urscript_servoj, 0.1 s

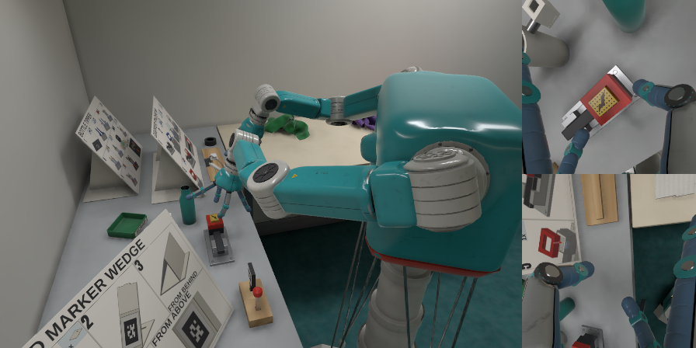R joints 42 45 -30 101 -136 92 62, 551 -300 169, 42 -3 -91, -84 37 -40, 44, tips 0 -29 123, 93 0 112, 0 29 123, -93 0 112. L joints 73 -4 -63 49 -140 89 4, 540 -34 104, 34 20 -92, 50 -86 0, 67, tips 0 40 123, 95 0 110, 0 -40 123, -95 0 110. Torso joints 504. Base. Camera 165 769 716, 25 -83 -50, -96 -28 -1
servoj([0.7331, 0.7889, -0.5236, 1.7549, -2.3724, 1.6019, 1.0813]) # right
rq_move(165) # right
set_thumb([0.000, -0.029, 0.123]) # right
set_index([0.093, 0.000, 0.112]) # right
set_middle([0.000, 0.029, 0.123]) # right
set_ring([-0.093, 0.000, 0.112]) # right
servoj([1.2790, -0.0695, -1.0942, 0.8581, -2.4486, 1.5561, 0.0724]) # left
rq_move(120) # left
set_thumb([0.000, 0.040, 0.123]) # left
set_index([0.095, 0.000, 0.110]) # left
set_middle([0.000, -0.040, 0.123]) # left
set_ring([-0.095, 0.000, 0.110]) # left
set_torso([0.504])
set_base([0.000, 0.000, 0.0000])

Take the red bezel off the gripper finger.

set_thumb([0.000, -0.030, 0.123]) # right
set_index([0.096, 0.000, 0.108]) # right
set_middle([0.000, 0.028, 0.123]) # right
set_ring([-0.096, 0.000, 0.108]) # right
servoj([1.2699, -0.0642, -1.0998, 0.8534, -2.4508, 1.5426, 0.0677]) # left
rq_move(119) # left
set_index([0.097, 0.000, 0.109]) # left
set_middle([0.000, -0.041, 0.123]) # left
set_ring([-0.097, 0.000, 0.109]) # left
set_base([0.000, 0.000, 0.0006])
